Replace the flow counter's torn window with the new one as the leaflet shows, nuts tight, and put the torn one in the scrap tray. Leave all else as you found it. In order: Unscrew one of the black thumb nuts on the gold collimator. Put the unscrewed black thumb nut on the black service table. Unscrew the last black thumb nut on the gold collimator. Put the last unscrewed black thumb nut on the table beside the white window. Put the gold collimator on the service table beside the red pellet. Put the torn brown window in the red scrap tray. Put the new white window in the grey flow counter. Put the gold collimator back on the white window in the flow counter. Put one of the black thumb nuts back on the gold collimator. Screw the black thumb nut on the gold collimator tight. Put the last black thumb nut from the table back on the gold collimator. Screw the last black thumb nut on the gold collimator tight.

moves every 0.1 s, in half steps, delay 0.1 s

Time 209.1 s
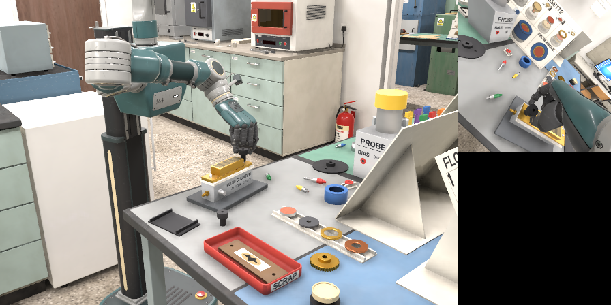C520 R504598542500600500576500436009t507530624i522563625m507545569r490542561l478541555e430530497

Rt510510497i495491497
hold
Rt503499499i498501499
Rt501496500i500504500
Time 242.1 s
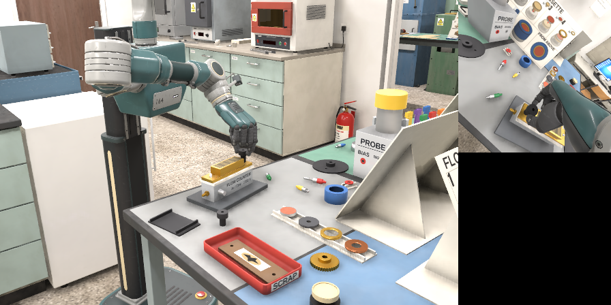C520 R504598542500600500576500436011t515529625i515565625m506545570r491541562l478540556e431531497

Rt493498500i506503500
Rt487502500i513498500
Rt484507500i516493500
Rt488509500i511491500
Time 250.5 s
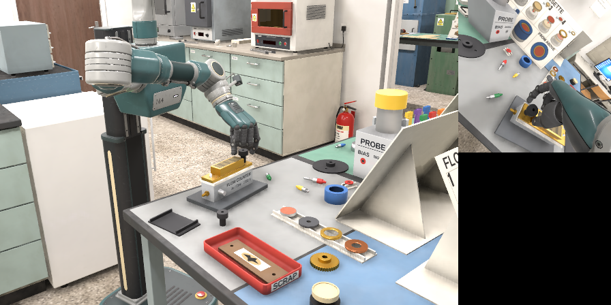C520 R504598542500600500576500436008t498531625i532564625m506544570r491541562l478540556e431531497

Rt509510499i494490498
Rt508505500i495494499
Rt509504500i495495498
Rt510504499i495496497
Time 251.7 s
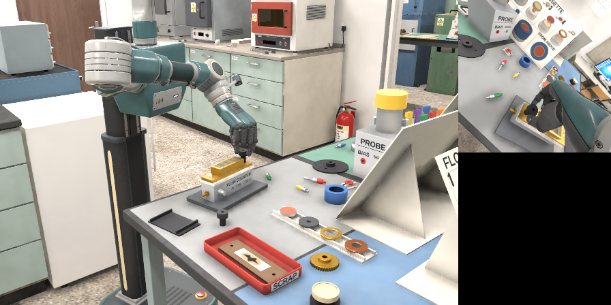C520 R504598542500600500576500436011t514529625i516565625m506544570r491541562l478540556e431531497

Rt500496500i500505500
Rt494498500i506503500
Rt487502500i513498500
Rt484507500i516493500
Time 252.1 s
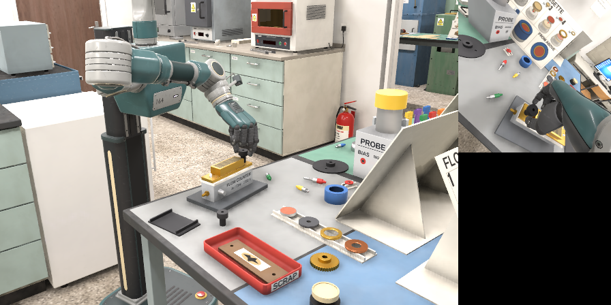C520 R504598542500600500576500436018t514525625i517570625m506545570r491541562l478540556e431531497

Rt488509500i511492500
Rt496510499i503491499
Rt504511499i496490498
Rt508510499i494490498
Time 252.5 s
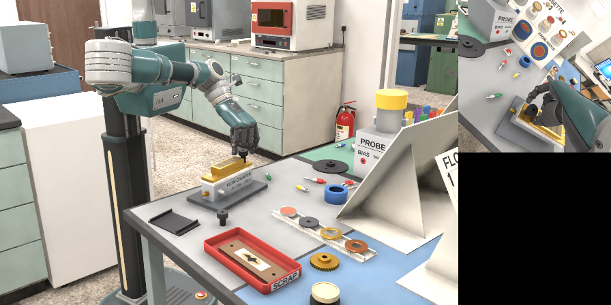C520 R504598542500600500576500436005t498533625i532562625m506545570r491541562l478540556e431531497

Rt509506500i495494499
Rt509505500
Rt510504499i495495498
Rt510505498i494495497
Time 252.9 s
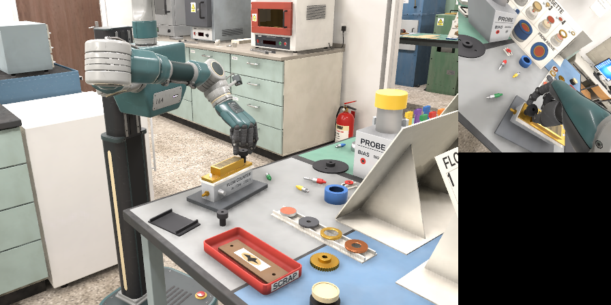C520 R504598542500600500576500436002t501535625i528559625m506545570r491541562l478540556e431531497

Rt511506498i493495497
Rt512507498i494495497
Rt512508498i494494498
Rt511509497i494493497
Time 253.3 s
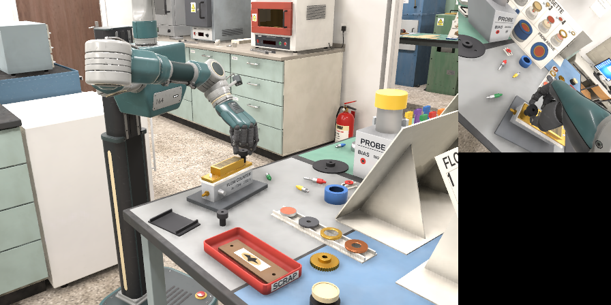C520 R504598542500600500576500436008t507531625i522563625m506545570r491541562l478540556e431531497

Rt510510497i496492498
Rt505499499i497502500
Rt503496499i499505500
Rt502496500i499505500
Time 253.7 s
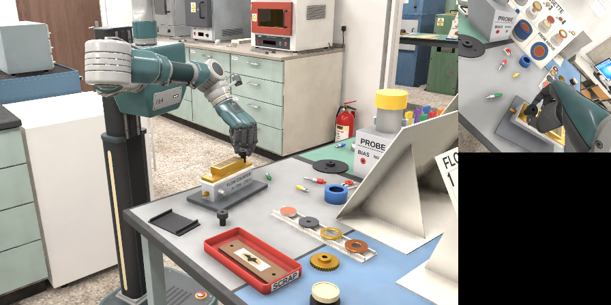C520 R504598542500600500576500436011t514529624i515566625m506545570r491541562l478540556e431531497

Rt496497500i503503500
Rt489500500i510500500
Rt484505500i515495500
Rt485508500i514492500
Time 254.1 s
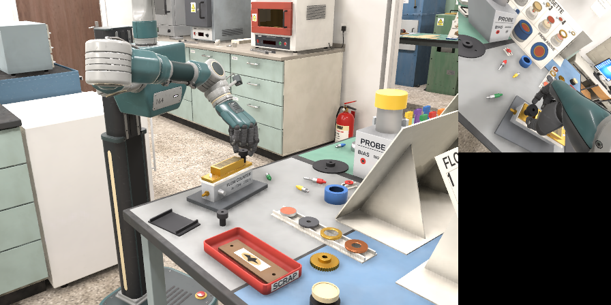C520 R504598542500600500576500436017t511525624i519570625m506545570r491541562l478540556e431531497

R499500503t493509500i507492499
Rt501510500i499491499
Rt508511499i495490498
Rt510507500i495492499
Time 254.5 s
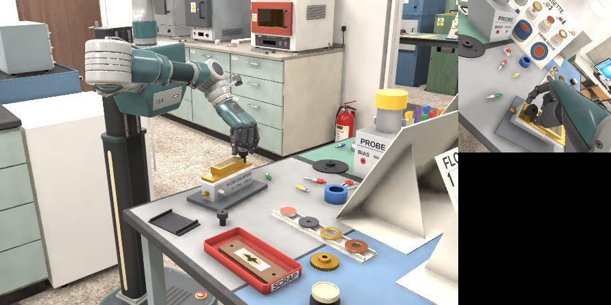C520 R504598542500600500576500436003t499534624i531561624m506545570r491541562l478540556e431531497

Ri496495499
Rt509505500i495495498
Rt510505499i494495497
Rt511505498i493496497
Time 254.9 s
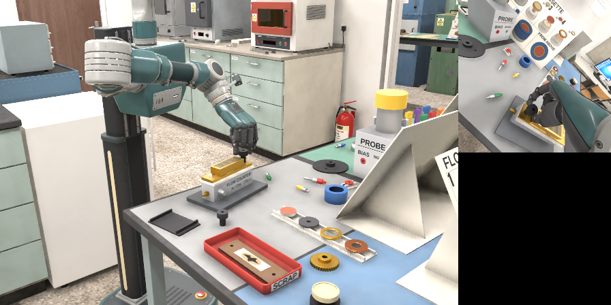C520 R504598542500600500577500436002t501535625i528559625m506545570r491541562l478540556e431531497

Rt512506498i493495498
Rt513507498i493494498
Rt513508498i494493498
Rt512509497i495492497
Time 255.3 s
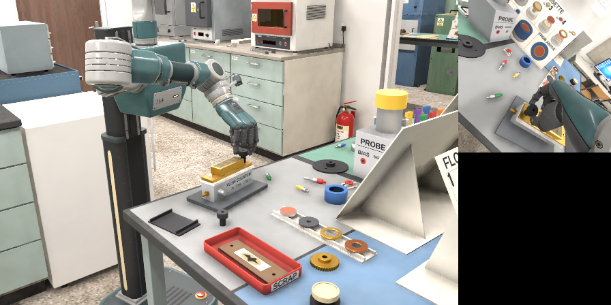C520 R504598542500600500577500436008t506531624i521564625m506545570r491541562l478540556e431531497

Rt508499500i496502500
Rt507498500i498504500
Rt506496500i499506500
Rt500497500i501504500
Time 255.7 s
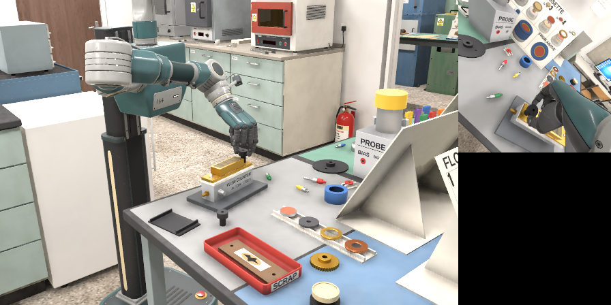C520 R504598542500600500577500436013t514527625i515567625m506545570r491541562l478540556e431531497

Rt492499500i507501500
Rt485503500i513496500
Rt484508500i515493500
Rt489509499i510492499
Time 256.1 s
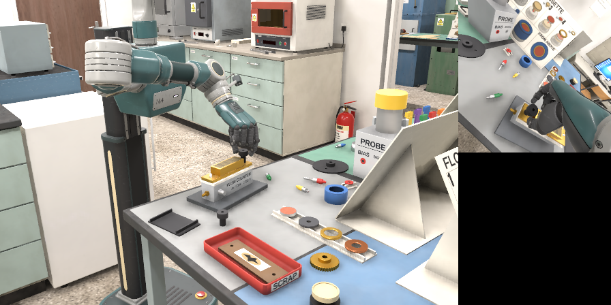C520 R504598542500600500576500436016t508526625i522569625m506545570r491541562l478540556e431531497

Rt498510499i502492499
Rt506510499i496490498
Rt509510499i494490498
Rt509506500i496494498
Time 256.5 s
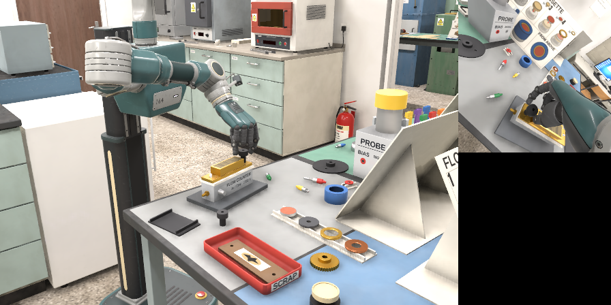C520 R504598542500600500576500436001t499536624i530559624m506545570r491541562l478540556e431531497

Rt509505500i496495498
Rt510504499i495495498
Rt511504499i494496498
Rt512504499i493496498
Rt514505499i493496498
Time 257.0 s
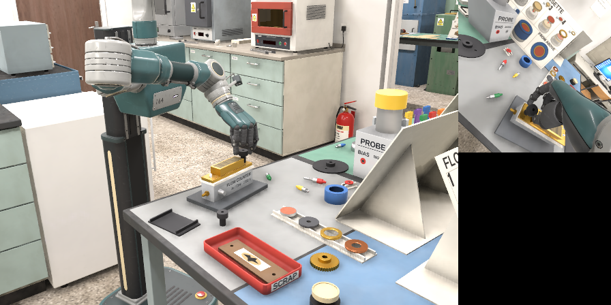C520 R504598542500600500577500436002t501535624i527560625m506545570r491541562l478540556e431531497

Rt515506499i493495498
Rt516507498i494494498
hold
Rt511506498i497494498
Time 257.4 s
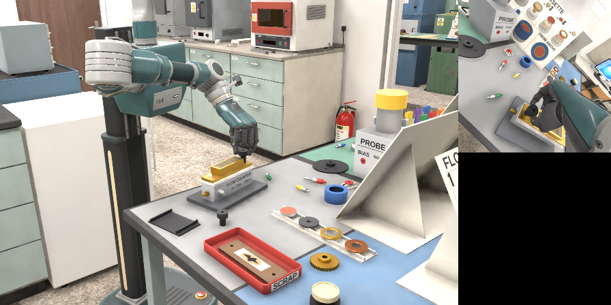C520 R504598542500600500577500436008t505531624i519564625m506545570r491541562l478540556e431531497

Rt509500500i498500499
Rt508494501i498506500
hold
hold
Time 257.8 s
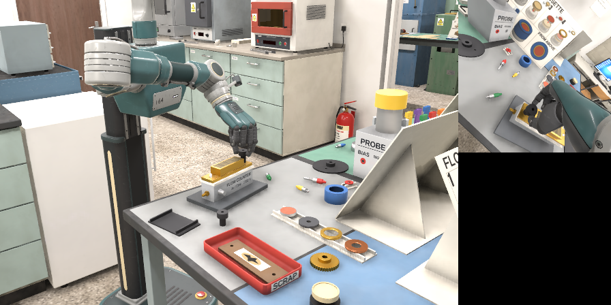C520 R504598541500600500577500436013t513528624i515567625m506545570r491541562l478540556e430531497

Rt500498500i501502500
Rt498499500
Rt500501500i499500500
Rt500499500i499499500m500500502r500500501
Rt500499500i500499500m500499504r499500502l500499503
Rl500498503
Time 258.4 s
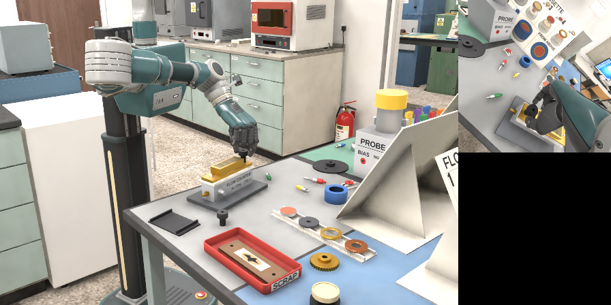C520 R504598542500600500576500436018t516525624i514571625m506544570r491541562l478540556e431531497

Rt499504500i500497500r500499503l500499503
Ri500496500m500500501
R500498500t500505500l501500501
Rt500504500i500496500
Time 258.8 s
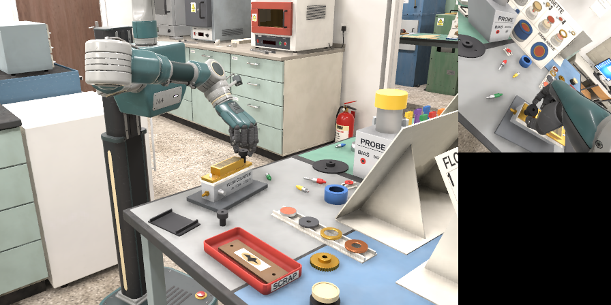C520 R504598542500600500576500436014t515527624i515569625m506543574r490540565l478539559e431531497

R501498502500504500500t500499500i500496500
R499498503500520500500i500496500
R499500503500532500500t500504499i500499500
R499500503500538500500t501514497i501490497m500500499r500500498l500500499
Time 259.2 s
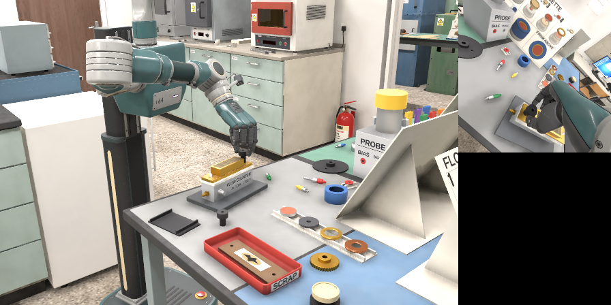C520 R504598541500600500572500431013t515526625i515566625m506543574r490540566l479539559e432530498

R499500503500538500500t502523493i503481493m500500497r500500497l500500497
R498500501498538501500t504527491i504476491l501500497
R498500501498540501500m500500497r500500497
R499498503498540501500t506523492i503480493m500500497r500500497l501501497
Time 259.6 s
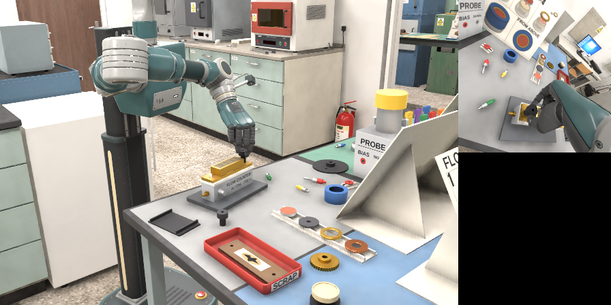C520 R504598541500600500550500414010t512529624i516564625m506543571r490540563l479539557e440530501

R499498503500538500500t508526491i503478492m500500497
R499498503500538500500t510526491m500500497r500500497l500500498e529486520
R498498501500536500500m500500497r500500497l500500498e527468525
R499498503498526501500t511527491m500500497l500500498e520468521
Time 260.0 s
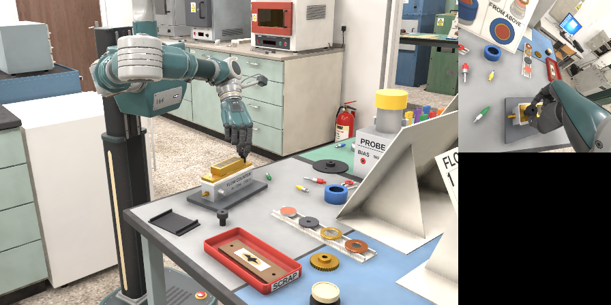C520 R504598541500600500523500403009t510529624i517563625m506544568r491540560l479540554e447529504

R499498503498518501500e512478516
R499498503500498500500t513526490m500501497r499501499l500501499e498502497
hold
R498500501t515526490r499501499l500501499
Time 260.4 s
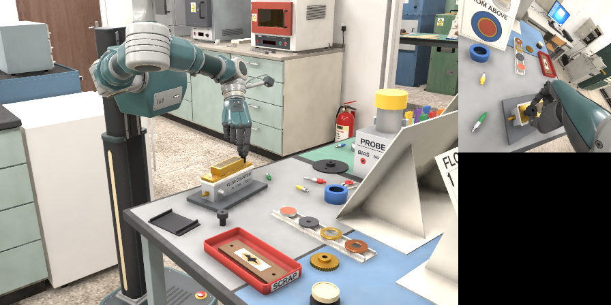C520 R504598541500600500513500401009t509530624i518563625m507544565r490540558l479540552e450525507

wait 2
Rt512523493i501481493r500501499l500501499
Rt505510498i500492498l500501500
Rt499500500i500501500r500500501l500500501
Rt500499500r500499501l500499501
Rt501499500i500502500
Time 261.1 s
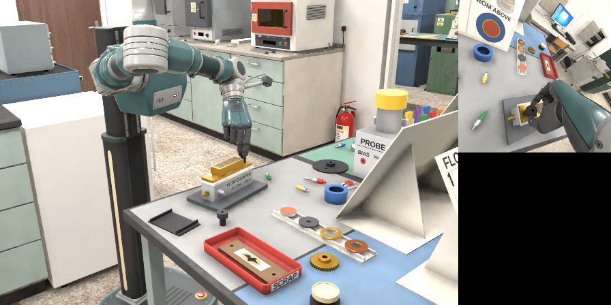C520 R504598541500600500515500401011t509528624i517564625m507545563r490541557l478542551e449525506

Rt501499500i500502500
Rt502496499i501505500m500500501
Rt504490500i499510500m500499505r500500503l500500502
Rt504491500i498508500m500498507r500499504l500500503
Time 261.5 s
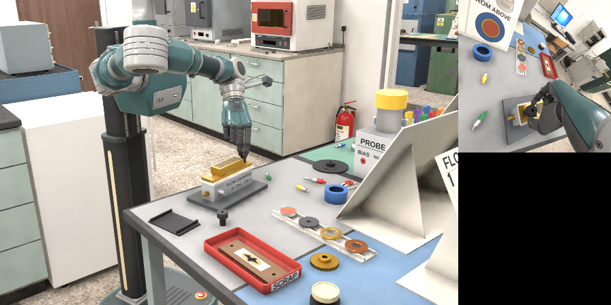C520 R504598541500600500514500401017t510525624i518568625m507544564r490540557l478541552e449525506

Rt504495500m500499507r500500507l501499503
R499498503t502499500m500500506
R497486499l501498503
R496470490m500501503r500500502
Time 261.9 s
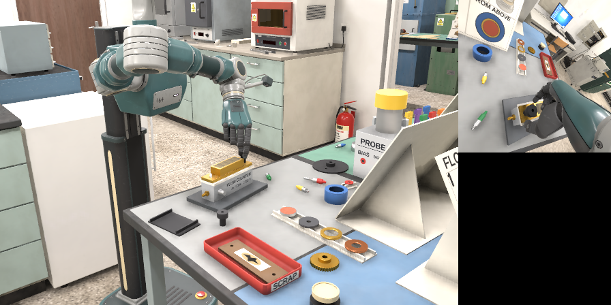C520 R504598541500600500514500401026t515518624i516575625m507543572r490540564l478540555e449525506

R491466466500494500500l501499503
R485474441500486500500
R480482425500476500500l500500501
R480488421500470500500l500501501
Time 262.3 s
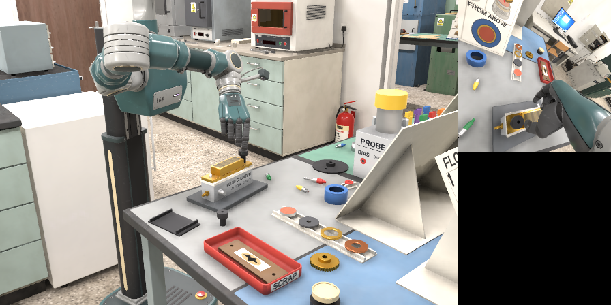C520 R501592531500600500521500402027t515518624i516575625m507544574r490540566l479538559e440523503

R478498419499466498500
R477508420499464498500
R477518425498464501500
R482524429498464501500
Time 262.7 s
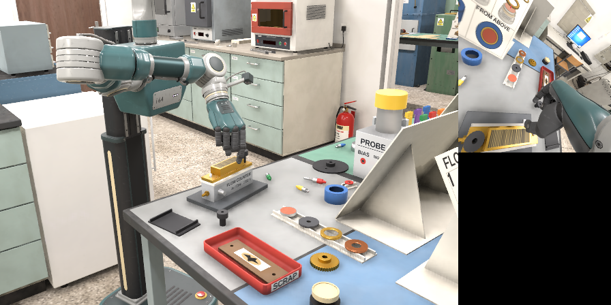C520 R496592513500600500545500411027t515518624i516575625m507544574r490540566l479539559e416528495

R484534432499464498500
R481540432499466498500
R482540436499470498500e432532504
R485540441499474498500e449524505
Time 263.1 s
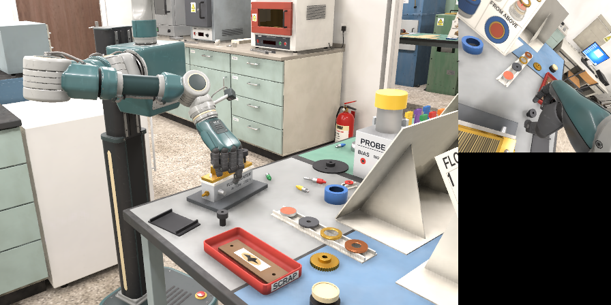C520 R493600498500600500567500426027t515518624i516575625m507544574r490540566l479539559e398537494

R488532453500482500500
R489524467500488500500
R494512483
R497502495
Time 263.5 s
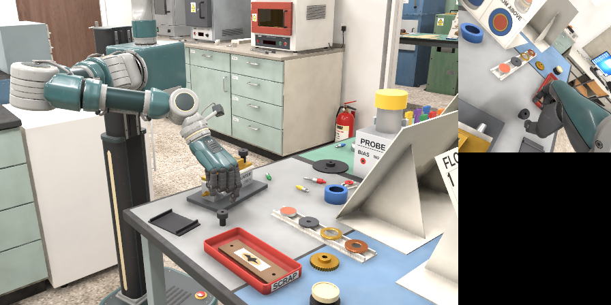C520 R490607488500600500576500435027t515518624i516575625m507544574r490540566l479539559e390541495

hold
hold
R499512503
R500526504
R500536504
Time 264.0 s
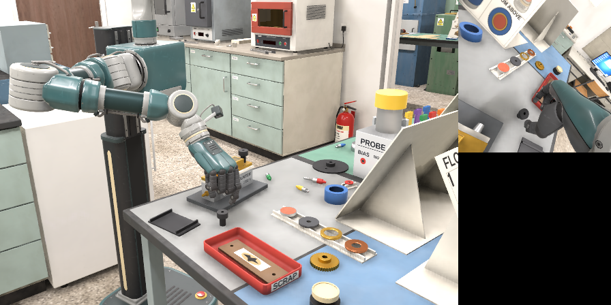C520 R490608488500600500576500435027t515518624i516575625m507544574r490540566l479539559e390542495

R500538504
R499534503
R501524502
R501512502
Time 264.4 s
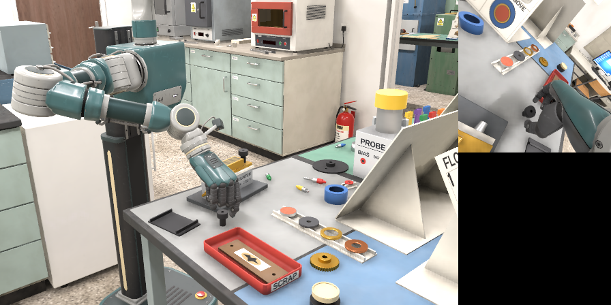C520 R490615488500600500576500435027t515518624i516575625m507544574r490540566l479539559e392544494

hold
hold
hold
Rt500505500i499496500
hold
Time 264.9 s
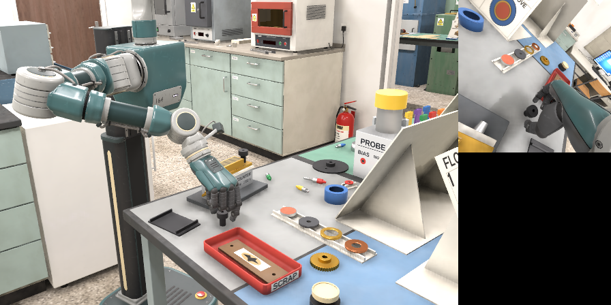C520 R490618488500600500576500435027t515518624i516575625m507544574r490540566l479539559e392545494

Ri500496500
Rt500503500i500495500
Rt500503500
Rt500503500i500495500
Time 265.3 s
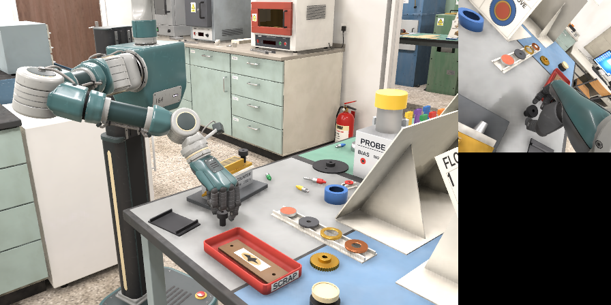C520 R490617488500600500576500435019t515522624i515570625m507544574r490540566l479539559e392545494

Rt500503500i500495500
Rt500503500i500495500
Rt500504500i500495500
Rt500501500i500498500
